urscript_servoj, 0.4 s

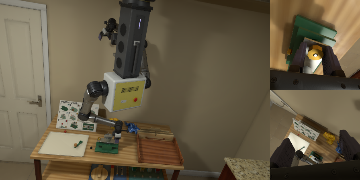R joints 142 14 -85 78 -75 100 58, 450 -10 997, 58 5 -81, 14 -99 4, 94. L joints 31 4 -127 106 22 -84 -163, 29 -21 121, 0 0 -100, -93 36 0, 36. Torso joints 773. Base. Camera -1129 753 1315, 72 -55 -42, -54 -82 16
servoj([2.4813, 0.2435, -1.4859, 1.3560, -1.3038, 1.7369, 1.0179]) # right
rq_move(0) # right
servoj([0.5392, 0.0774, -2.2224, 1.8506, 0.3799, -1.4577, -2.8493]) # left
rq_move(158) # left
set_torso([0.773])
set_base([0.000, 0.000, 0.0000])

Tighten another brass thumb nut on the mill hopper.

servoj([2.4806, 0.2444, -1.4861, 1.3589, -1.3041, 1.7360, 1.0196]) # right
servoj([0.3899, 0.1652, -2.0505, 1.8473, 0.2707, -1.5226, -2.4369]) # left
